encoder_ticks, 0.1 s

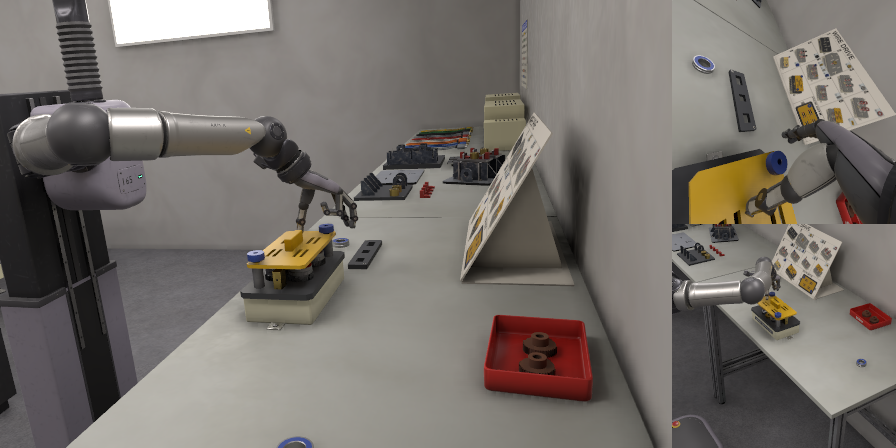R joints 100 42 76 100 -102 -49 30, 548 -34 113, 0 0 -100, 82 57 -1, 81, tips 13 -10 103, 20 88 105, 5 90 106, -8 34 55. Torso joints 775. Base. Camera 856 -994 380, -28 93 -25, 96 27 -8
3183,2525,2916,3189,891,1495,2388,81,13,-10,103,20,88,105,5,90,106,-8,34,55,775,0,0,2048

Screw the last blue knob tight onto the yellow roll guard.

3189,2527,2919,3190,899,1490,2383,81,12,-10,103,20,89,104,5,90,106,-8,34,55,775,0,0,2048
